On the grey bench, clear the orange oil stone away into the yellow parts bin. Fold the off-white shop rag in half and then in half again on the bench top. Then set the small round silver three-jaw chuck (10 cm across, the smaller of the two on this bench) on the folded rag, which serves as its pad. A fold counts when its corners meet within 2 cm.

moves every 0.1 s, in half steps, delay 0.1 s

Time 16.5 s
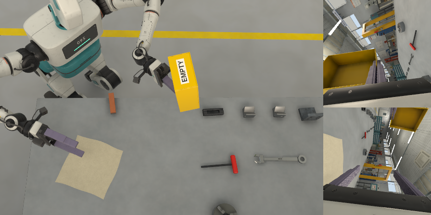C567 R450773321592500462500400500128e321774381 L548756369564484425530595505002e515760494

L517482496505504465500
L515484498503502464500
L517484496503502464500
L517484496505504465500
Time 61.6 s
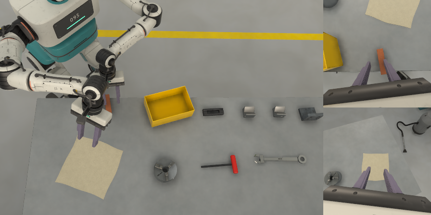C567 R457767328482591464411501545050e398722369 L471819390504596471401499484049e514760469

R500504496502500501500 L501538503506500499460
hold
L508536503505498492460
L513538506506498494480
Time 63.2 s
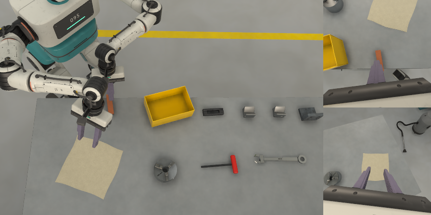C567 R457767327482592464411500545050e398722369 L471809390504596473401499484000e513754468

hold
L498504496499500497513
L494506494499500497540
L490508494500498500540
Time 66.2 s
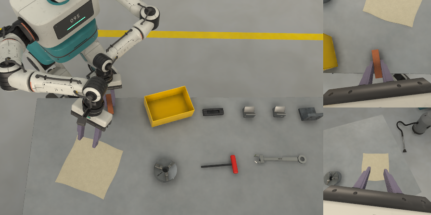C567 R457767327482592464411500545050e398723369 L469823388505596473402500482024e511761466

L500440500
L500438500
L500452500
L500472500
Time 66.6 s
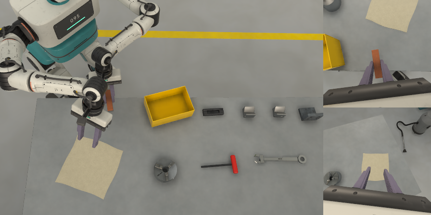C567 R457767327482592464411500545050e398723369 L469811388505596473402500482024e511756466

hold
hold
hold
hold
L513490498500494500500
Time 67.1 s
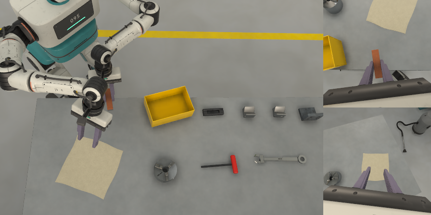C567 R457767327482592464411500545050e398723369 L469809388505596473402500482024e510754466

L527478498500486500500
L547466496500476500500
L563458497500468500500
L573458496500464500500e506470513
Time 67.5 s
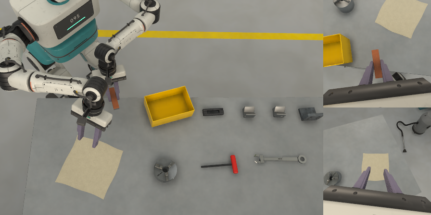C567 R457767327482592464411500545050e398723369 L476804388509596474405500469024e511752467

L573466496500464500500
L571480495500464500500
L569490496498464499500
L569496496498464499500
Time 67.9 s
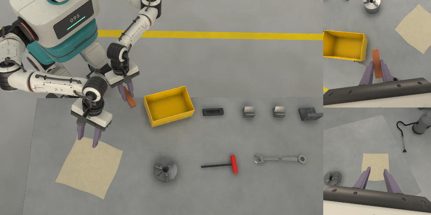C567 R457767327482592464411500545050e398723369 L494798387516596478419500441024e512747470

L570500497500464500500
L570504497501464498500
L569506496499464497500
L568504497498466499500
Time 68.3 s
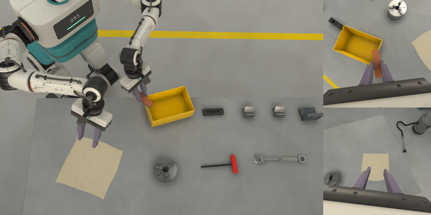C567 R457767327482592464411500545050e398723369 L508798386521596483436500423024e512747469

L569502498500466500500
L570502497500464500500
L569504496499464497500
L568504497499464497500
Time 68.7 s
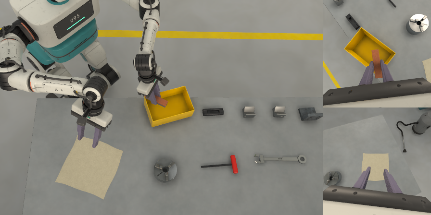C567 R457767327482592464411500545050e398723369 L523799385524596489459500409024e510748467

L564502495498466499500
L550502496498474499500
L532500498499484497500
L514498500
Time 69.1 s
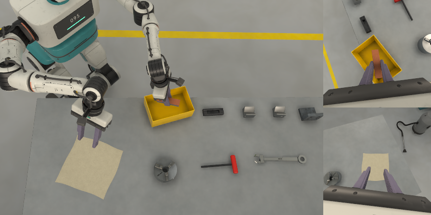C567 R457767327482592464411500545050e398723369 L536800385527596495481500402024e504749462

L506498499500498500500
hold
hold
hold
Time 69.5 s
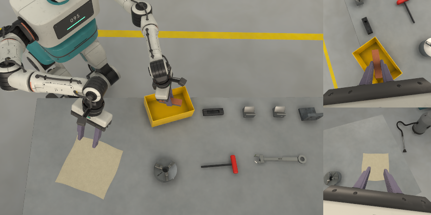C567 R457767327482592464411500545050e398723369 L537800385527596495483500401024e503749460

hold
L498514499500502500500
L498530496501504498500
L499550497e510520504
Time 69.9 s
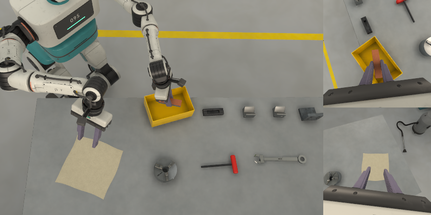C567 R457767327482592464411500545050e398723369 L537802384527596495482500402024e503749460

L498564499e515528510
L500568500e514532508
L500564500e510532506
L500550500e507526504
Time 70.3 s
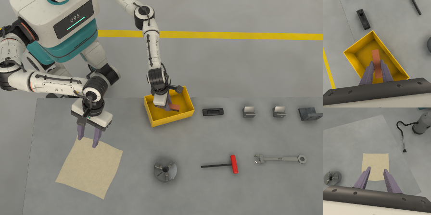C567 R457767327482592464411500545050e398723369 L537816384528596495481500402024e505755461

L500532500e504518505
L500520500e501508503
L500512500
L500504500
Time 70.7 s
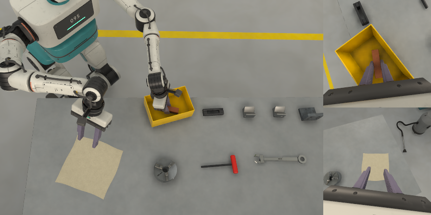C567 R457767327482592464411500545050e398723369 L537823384528596495481500402024e506759462

hold
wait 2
L500500500500500500510
L500500500500500500507
hold
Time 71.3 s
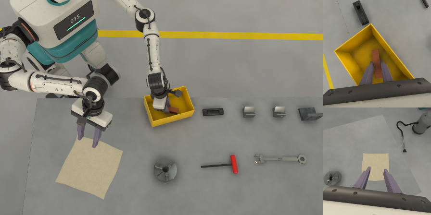C567 R457767327482592464411500545050e399723369 L537823384528596495481500402024e506760462

hold
L500496500
L500484500
L498466499
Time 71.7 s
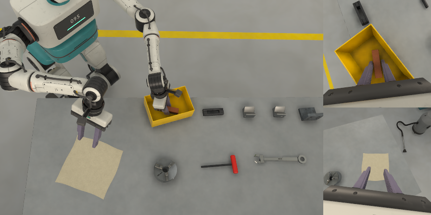C567 R457767327482592464411500545050e399723369 L537823384528596495481500402031e506760462

L498442499
L500422500
L500412500499500502500
L500416500
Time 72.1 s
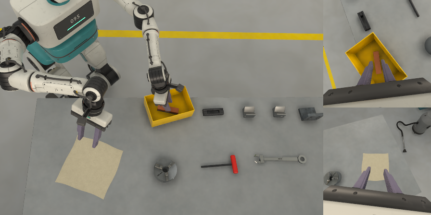C567 R457767327482592464411500545050e399723369 L537808384528596495481500402031e505754461

L501436498
L500460500
L500482500
hold
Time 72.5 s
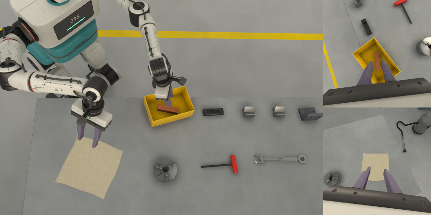C567 R457767327482592464411500545050e399723369 L537796384527596495481500402031e500747459

hold
L500500500
R500502500
R500518500
R500542500
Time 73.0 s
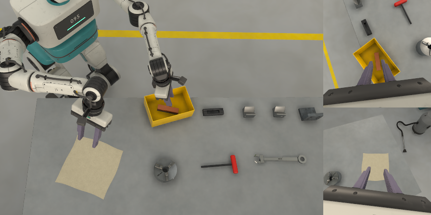C567 R457768327482592464411500545050e399724369 L537796384527596495481500402031e500747459

R500572500
R500594500
R500606500e490536478
R500608500e491536480
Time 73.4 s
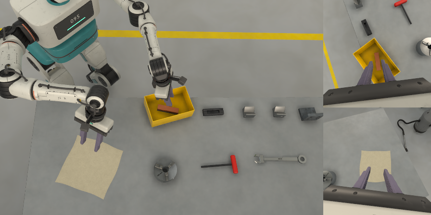C567 R457785327482592464411500545050e396729365 L537796384527596495481500402031e500747459

R500606500e497538482
R500600500
R500578500
R500550500
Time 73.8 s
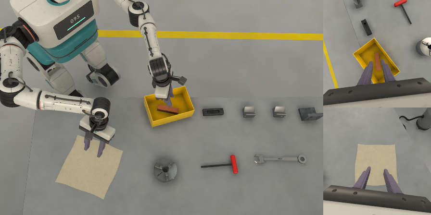C567 R457807327482592464411500546050e395738361 L537796384527596495481500402031e500747459

R500524500
hold
hold
hold
R502514501
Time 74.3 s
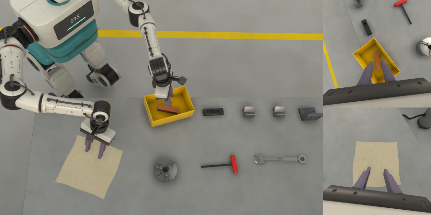C567 R457812327482592464411500546050e395741360 L537796384527596495481500402031e500747459

R504532500
R506548501
R506554501500498500500e513518498
R502542501
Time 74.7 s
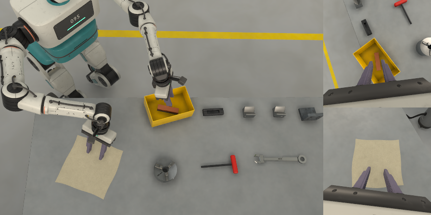C567 R458818327482592464411500545050e397744359 L537796384527596495481500402031e500747459

R500522500500500500500
R500508500
hold
hold
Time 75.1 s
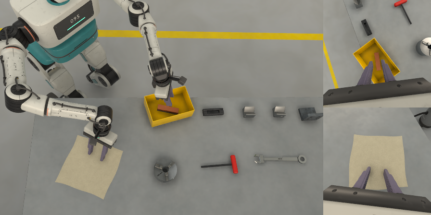C567 R458824327482591464411500545050e398746359 L537796384527596495481500402031e500747459

R500504500
hold
R500506500
hold
R501506503
R505506508
R510508518502504501500
R515508528502506501500
R521506539500506500500
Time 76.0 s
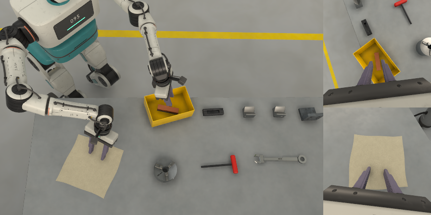C567 R459824329481591464411500546050e399746360 L537796384527596495481500402031e500747459

R524508545500508500500
R526508549503508499500
R528508550503508499500
R527508547502510501500
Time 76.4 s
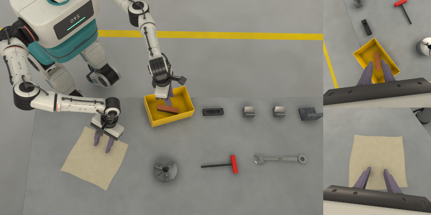C567 R464824338479591465414500551050e405746362 L537796384527596495481500402031e500747459

R528508550502510501500
R524508548501508498500
R521508542501506498500
R518508532503506499500
